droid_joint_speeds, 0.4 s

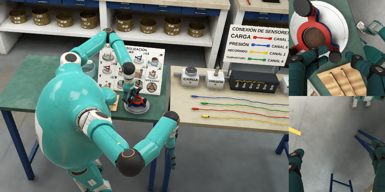R joints 65 111 -54 130 107 -81 -52, 297 -383 162, 0 0 -100, 0 100 0, 126, tips 0 -75 146, 12 74 147, -12 74 147. L joints 92 56 -80 131 -92 81 -52, 319 110 84, 3 1 -100, -83 -55 -3, 32, tips 0 25 146, 12 -24 147, -12 -24 147. Torso joints 485. Base. Camera -185 -1083 1260, 34 67 -66, 91 -42 4

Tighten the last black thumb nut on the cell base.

[0.00, 0.00, 0.00, 0.00, 0.00, 0.00, 0.00, 0.00, 0.000, 0.000, 0.000, 0.000, 0.000, 0.000, 0.000, 0.000, 0.000, 0.01, -0.05, 0.00, -0.06, 0.03, 0.05, 1.96, 0.74, 0.000, 0.000, 0.000, 0.000, 0.000, 0.000, 0.000, 0.000, 0.000, 0.000, 0.000, 0.000, 0.000]
